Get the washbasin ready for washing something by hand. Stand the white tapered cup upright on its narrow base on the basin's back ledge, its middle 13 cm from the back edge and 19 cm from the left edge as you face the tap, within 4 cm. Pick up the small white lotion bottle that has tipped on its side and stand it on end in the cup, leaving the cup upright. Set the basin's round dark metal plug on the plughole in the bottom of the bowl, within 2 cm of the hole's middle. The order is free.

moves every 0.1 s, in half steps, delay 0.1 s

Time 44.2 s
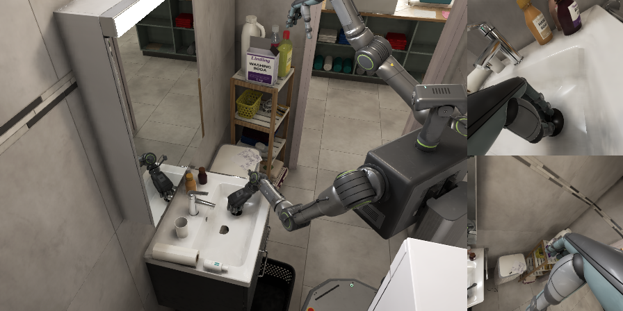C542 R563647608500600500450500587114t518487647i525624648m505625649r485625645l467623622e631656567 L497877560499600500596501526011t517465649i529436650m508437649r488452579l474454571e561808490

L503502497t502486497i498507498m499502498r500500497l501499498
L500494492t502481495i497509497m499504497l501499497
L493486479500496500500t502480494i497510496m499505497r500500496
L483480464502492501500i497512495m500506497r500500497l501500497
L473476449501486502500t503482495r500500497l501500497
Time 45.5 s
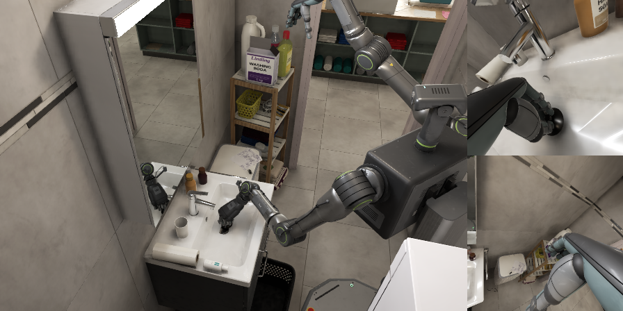C542 R562648608500600500451500587114t518487647i525624648m505625649r485625645l467623622e631656567 L482875535494600502588504547008t517462648i530436650m508437649r488451568l474452561e553812471

L488512476
L493508488
L500504494
Lt503486496i496512496l500499500
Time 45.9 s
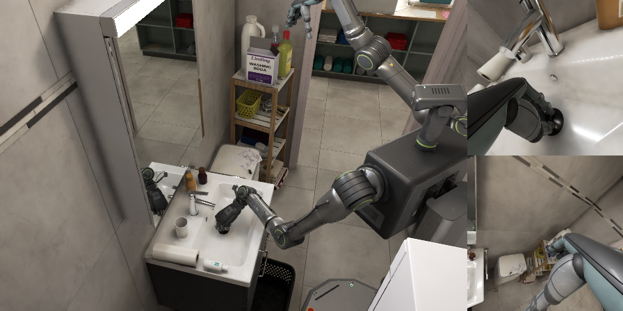C542 R562647608500600500450500587114t518487647i525624648m505625649r485625645l467623622e631656567 L480877531494600502586504550007t517462648i530436650m508437648r488449567l474451561e552812470

L503502497499500502500t503484496m499505499
Lt503482495i495514495m499505498
hold
hold
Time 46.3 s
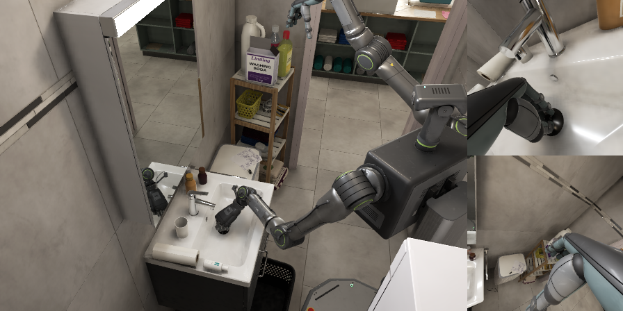C542 R563647608500600500450500587114t518487647i525624648m505625649r485625645l467623622e631656567 L480877531493600502586505550007t517462648i529436651m507438649r488449567l474450560e552812470

Lt502491498i498507498m500502499
Lt501500500i501500500m500500501
Lt500501500m500499500
L502502499t500501500i500500499
Lt500501500i499499500m500499500
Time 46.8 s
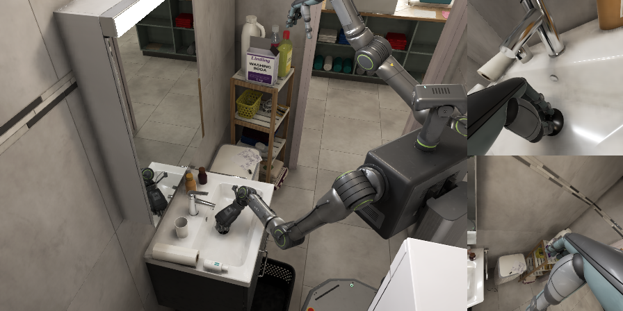C542 R563648608500600500450500587114t518487647i525624648m505625649r485625645l467623622e631656567 L480877531493600502586505550009t518463648i530434651m507437649r488449567l474450560e552812470

Li499499500m500498500
Lt500505500i500494500m500494500r500500501
L502502499500500500500t500509500i500488499m500486500r500501502l500500503
Lt501512499i499483498m500485500r500502507l501502506
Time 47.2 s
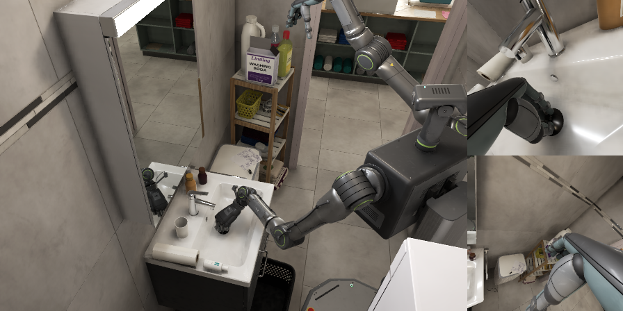C542 R562648608500600500450500587114t518487647i525624648m505625649r485625645l467623622e631656567 L479878531493600502586505550016t517466648i529431651m507433649r488449567l474450561e552812470

Lt501514499i498485498m501486500r500502505l501503507
Lt501512499i499490499m501488500r500503505l501502504
Lt500505500r500502504l500500502
Lt500500501l500500502
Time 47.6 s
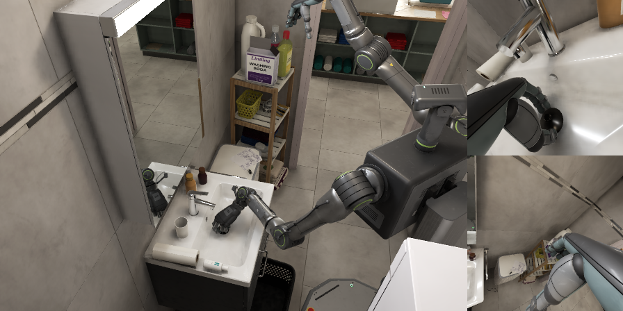C542 R562648608500600500450500587114t518487647i525624648m505625649r485625645l467623622e631656567 L479878531493600502586505550049t518482647i528413649m508414649r488452574l474453567e552812470

Lt500497501r500500503
L503490497t500496501
L507478491501498502500t500496500r500499502l501500501
L508462477505492505500
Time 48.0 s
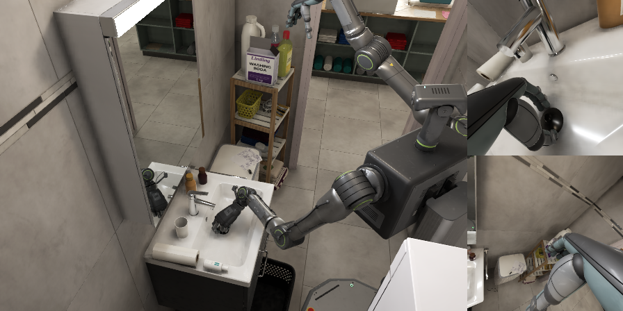C542 R562648608500600500451500587114t518487647i525624648m505625649r485625645l467623622e631656567 L480878531493600502586505550048t518479648i528413649m508412649r488453577l474453569e552812469

L514448456507486510500l501501501
L518436428512480516500
L521428402517474521500
L522426384520470524500
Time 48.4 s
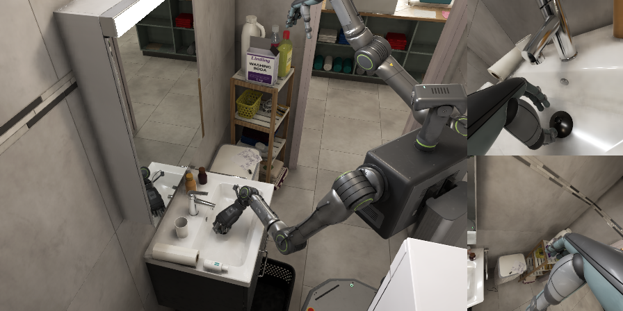C542 R562648608500600500450500587114t518487647i525624648m505625649r485625645l467623622e631656567 L481870524487599506582508557046t518477648i528413649m508412649r488452578l475454571e556816459

L523428375520466526500
L523430374519466528500
L525434374517466530500
L527438375517466530500
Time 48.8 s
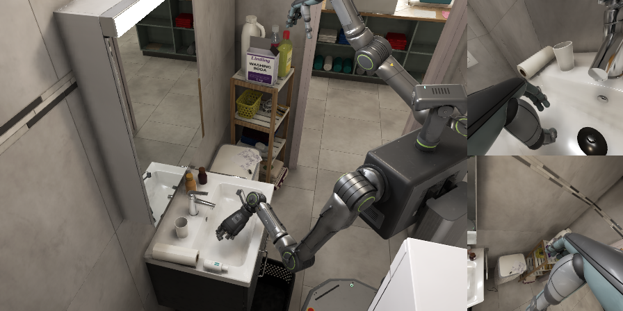C542 R562647608500600500450500587114t518487647i525624648m505625649r485625645l467623622e631656567 L484858505471595513569511571046t518477648i528413649m508412649r488452578l475454571e562819440

L526440372517466530500
L522442371518466530500
L518444370518466530500
L515450367517466528500
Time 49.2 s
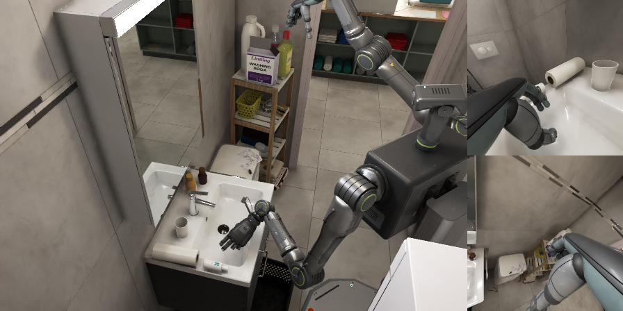C542 R563648608500600500450500587114t518487647i525624648m505625649r485625645l467623622e631656567 L487849485454587515553514584046t518477648i528413649m508412649r488452578l475454571e568819423

L513456366517468528500
L509466372516470525500
L505472385514474523500
L504480414510482517500
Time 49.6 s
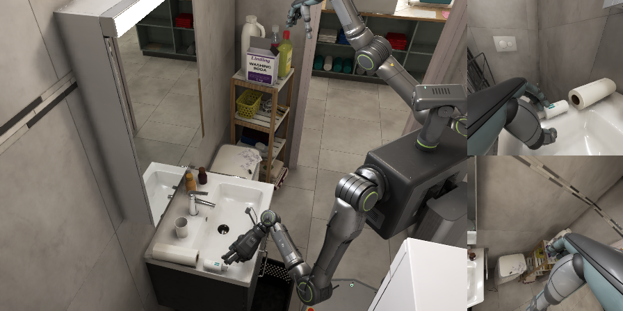C542 R562648608500600500450500587114t518487647i525624648m505625649r485625645l467623622e631656567 L488842464439578514536512593046t518477648i528413649m508412649r488452578l475454571e570815406

L502488449
L503494476
hold
L502498499499498502500
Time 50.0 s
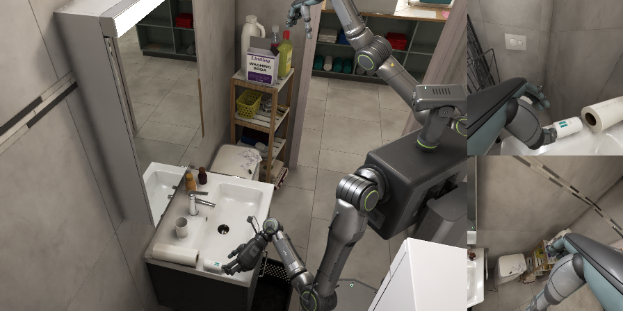C542 R563648608500600500450500587114t518487647i525624648m505625649r485625645l467623622e631656567 L487840455434574512530510595046t518477648i528413649m508412649r488452578l475454571e570812400

hold
hold
hold
L502508501
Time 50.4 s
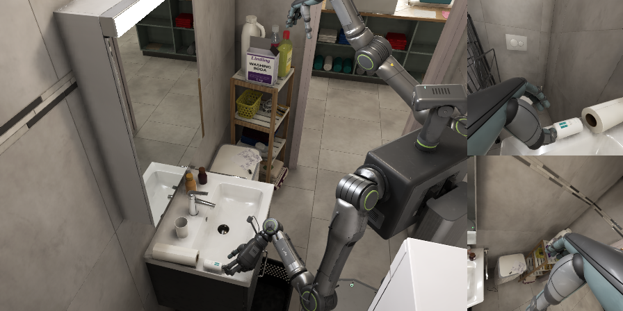C542 R562648608500600500450500587114t518487647i525624648m505625649r485625645l467623622e631656567 L487840455434574512529511595046t518477648i528413649m508412649r488452578l475454571e571813401

L499520504500498500500
L498534508
L497542510500496500500
L497548512
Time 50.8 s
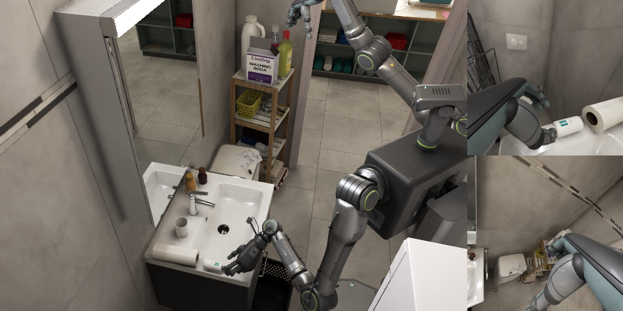C542 R562648608500600500450500587114t518487647i525624648m505625649r485625645l467623622e631656567 L487844456434574511528511595046t518477648i528413649m508412649r488452578l475454571e572814403

L497550512500496500500
L497548510
L498540508
L501524504500498500500
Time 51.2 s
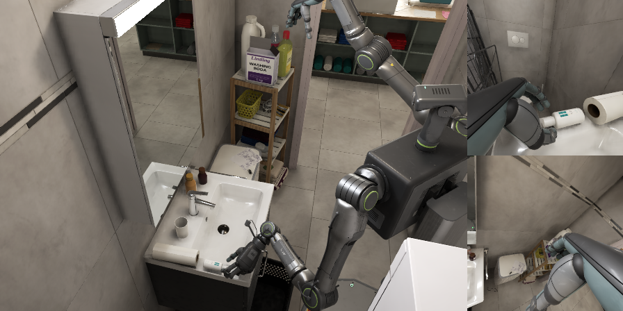C542 R562648608500600500450500587114t518487647i525624648m505625649r485625645l467623622e631656567 L486852458433574510526511596046t518477648i528413649m508412649r488452578l475454571e573816407

L501512502
hold
hold
hold
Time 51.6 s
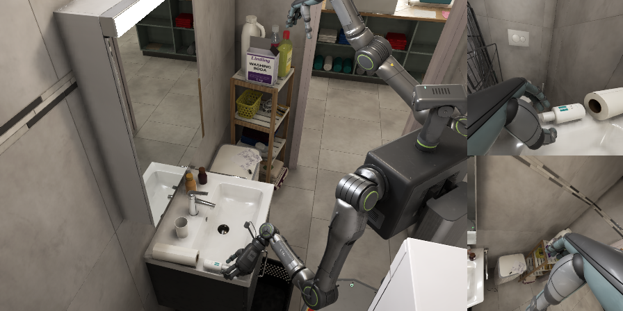C542 R562648608500600500450500587114t518487647i525624648m505625649r485625645l467623622e631656567 L485854458433574509525511596046t518477648i528413649m508412649r488452578l475454571e574816408

hold
L502500494t500497500i500502500m500503500
L500500492t500495500i500504500m500504500
Lm500504500
Lt499496500i500503500m500504500
Lt499496500i500503500m500504500
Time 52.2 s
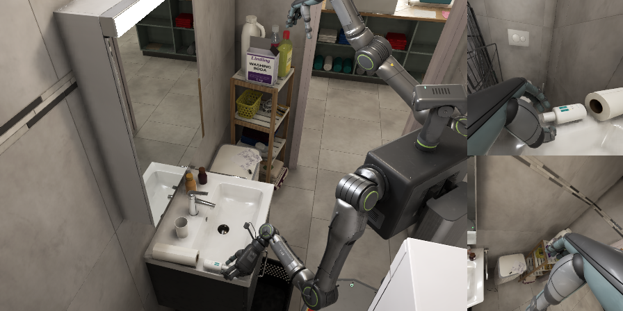C542 R562648608500600500450500587114t518487647i525624648m505625649r485625645l467623622e631656567 L485855458433574509525511596038t518472648i528416649m508416649r488452578l475454571e573816407

L502498499t500496500i500503500m500504500
Lt500496500i500503501m500504501
Lt500496500i500503501m500504501
Lt500496500i500504500m500505500
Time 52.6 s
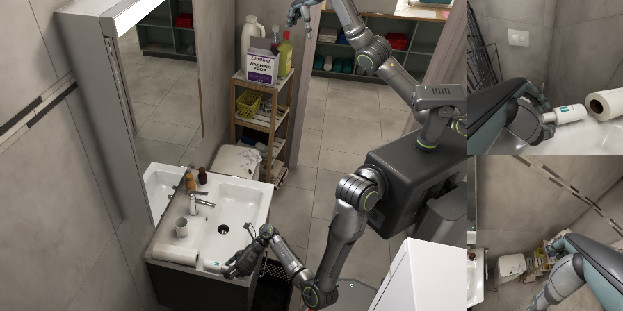C542 R562648608500600500450500587114t518487647i525624648m505625649r485625645l467623622e631656567 L485855457433574509525511596029t518468648i528420649m508421649r488452578l475454571e573816407

Lt500496500i500506500m500506500
L504490501t500496500i500506500m500506500
L505480504t500496500i500505500m500505500
L505466504t500496500i500506500m500506500
